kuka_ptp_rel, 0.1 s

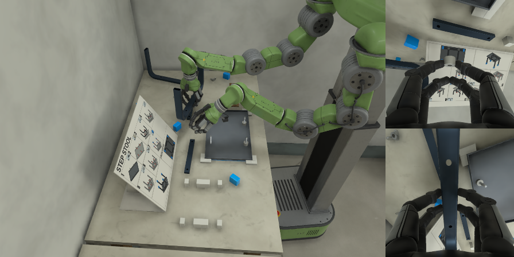R joints -5 30 39 40 127 139 -23, 633 -144 981, 0 0 -100, -91 42 0, 25, tips 18 -20 146, 18 21 147, -18 21 146, -18 -21 146. L joints -23 -10 49 75 6 -85 -42, 633 52 995, 73 2 -68, -4 100 -1, 16, tips 18 16 146, 18 -17 146, -18 -6 143, -18 6 143. Torso joints 757. Base. Camera 665 932 1874, -2 -70 -71, -100 7 -4

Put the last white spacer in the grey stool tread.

R: PTP_REL {A1 0.05, A2 0.46, A3 -0.52, A4 -0.19, A5 0.27, A6 -0.34, A7 0.21}
R: GRIP(10.4)
L: PTP_REL {A1 0.04, A2 0.31, A3 -0.15, A4 -0.32, A5 -0.01, A6 0.11, A7 -0.05}
L: GRIP(1.7)
SET_base({forward -9.7, left 6.2, turn_left 0.40})
